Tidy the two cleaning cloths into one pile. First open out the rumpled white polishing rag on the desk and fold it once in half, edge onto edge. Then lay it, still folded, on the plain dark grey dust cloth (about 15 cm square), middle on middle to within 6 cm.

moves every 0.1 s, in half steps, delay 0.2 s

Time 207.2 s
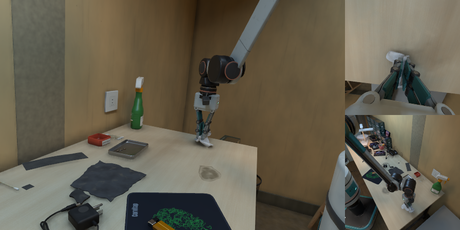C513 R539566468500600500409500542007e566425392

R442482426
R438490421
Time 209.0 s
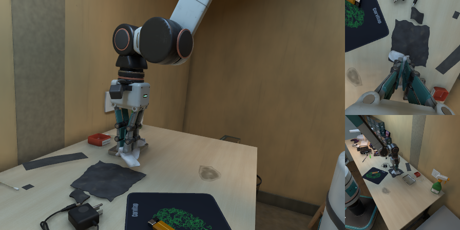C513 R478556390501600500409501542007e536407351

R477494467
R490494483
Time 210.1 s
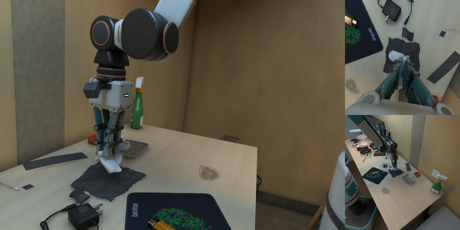C513 R470555380500600500409500542007e533407345

R502528501
R500538500
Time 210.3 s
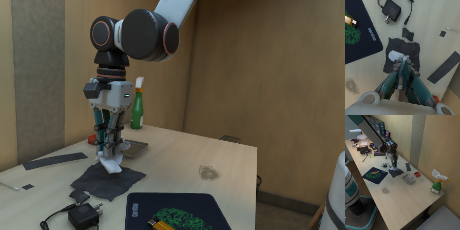C513 R470556380500600500409500542007e532407346

R501544498
R503542499
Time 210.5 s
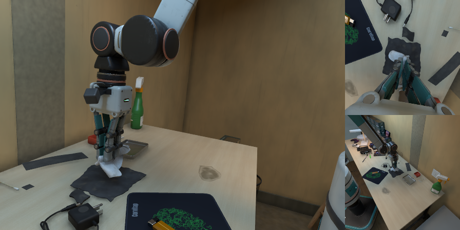C513 R470559380500600500409500542007e530409347

R503534499
R503522499
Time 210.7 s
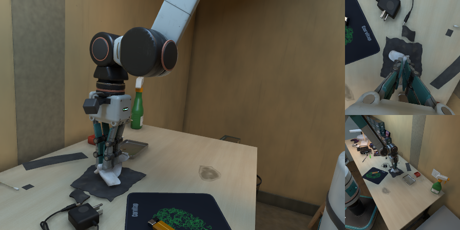C513 R470564380500600500409500542007e527413348

R501512498
R503506499500500500514
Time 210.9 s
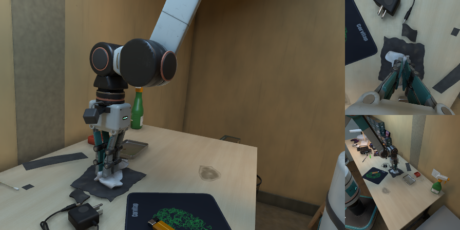C513 R470569380500600500409500542007e525416350

R503502499
R503500502502500501523
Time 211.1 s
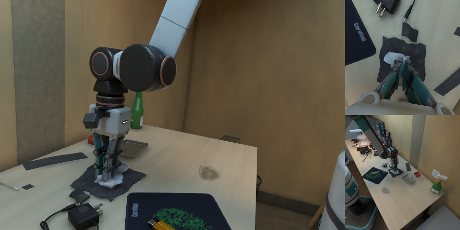C513 R470571380500600500409500542007e524418350

hold
R503500502500500500510
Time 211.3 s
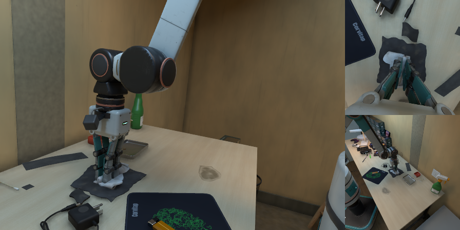C513 R470571380500600500409500542014e523418351

R503500502
R503498502
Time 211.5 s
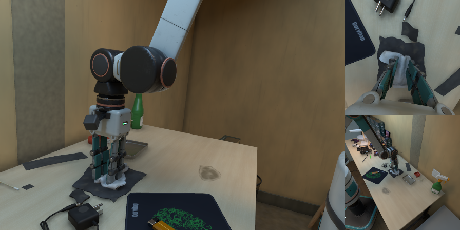C513 R470571381500600500409500542030e523418351

R504498501
hold
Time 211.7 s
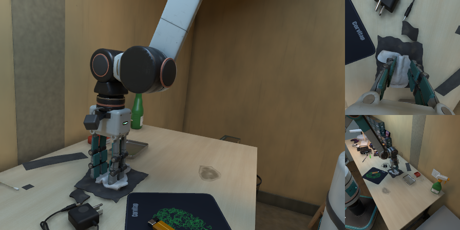C513 R470571381500600500409500542040e523418351

hold
R503494499
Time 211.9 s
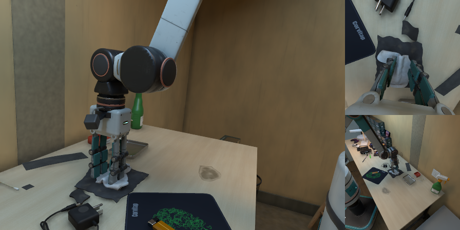C513 R471571381500600500409500542040e524418351

R503486499
R507472497
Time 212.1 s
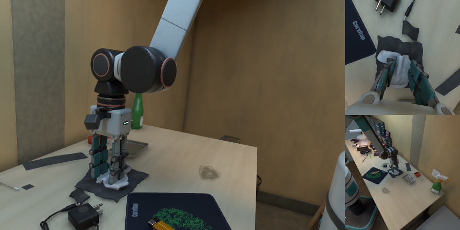C513 R471571381500600500409500542040e524418351

R511456495500500500540
R520440489500500500540
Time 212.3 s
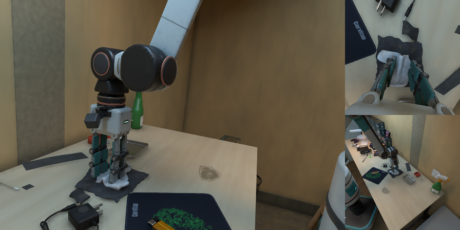C513 R471570381500600500409500542040e524417351

R526428484500500500540
R534418480502500501540
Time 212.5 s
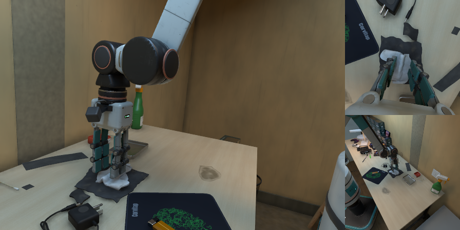C513 R472566381500600500409500542040e527414349

R539416476502500501540
R538422477499500502540
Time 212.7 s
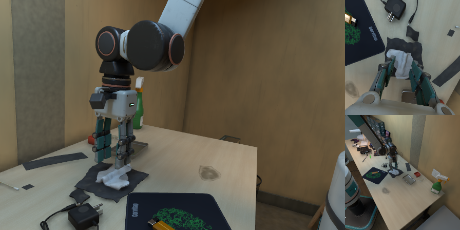C513 R474558379500600500409500542058e532407346

R531434480
R522454486
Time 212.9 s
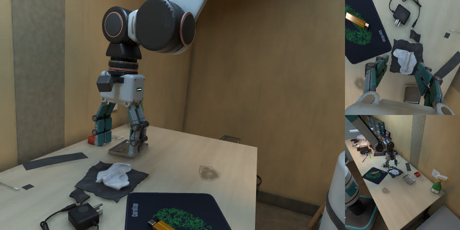C513 R478549377500600500409500542088e540400341

R516470491
R508484496
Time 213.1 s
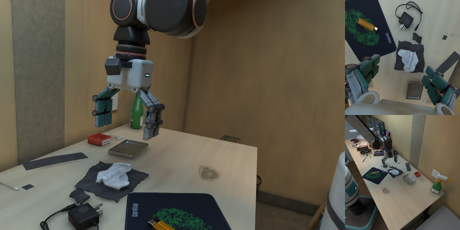C513 R482541375499600500409500542120e547395338

hold
hold
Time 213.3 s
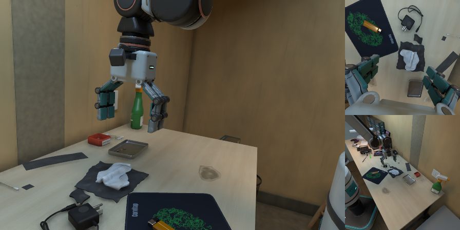C513 R483538374499600500409500542120e550393336

hold
hold
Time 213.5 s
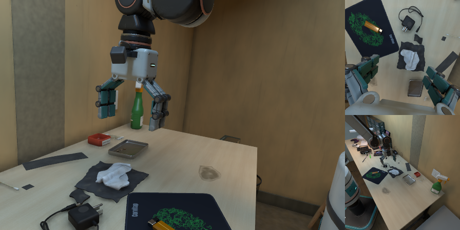C513 R483537373500600500409500542120e551393335

hold
hold
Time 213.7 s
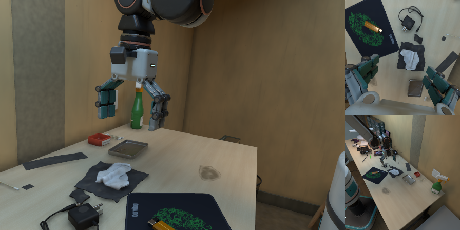C513 R483538373500600500409500542120e551393335

hold
hold
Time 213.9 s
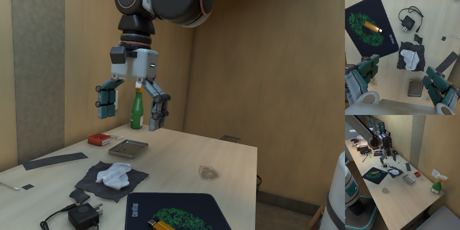C513 R483538373500600500409500542120e551393335

hold
hold
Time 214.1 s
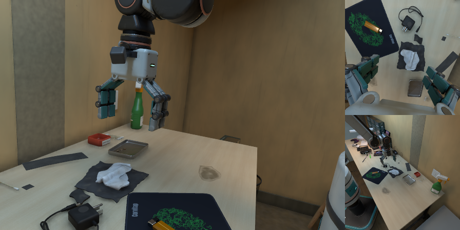C513 R483538373500600500409500542120e551393335

hold
hold
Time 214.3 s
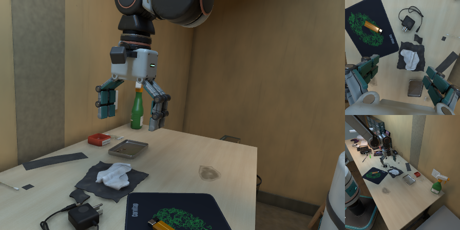C513 R483538373500600500409500542120e551393335

done
